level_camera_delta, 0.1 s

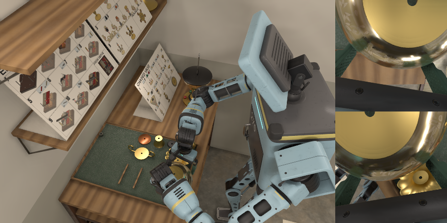R 56 1153 693, -8 99 -13, -86 0 50, 110. L -19 1153 564, 7 99 13, 87 0 -50, 110. Base. Camera 1274, -1 74 67, 100 1 0

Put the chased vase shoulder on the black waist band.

R488474498497500502499 L495477513503501499499 B500500500
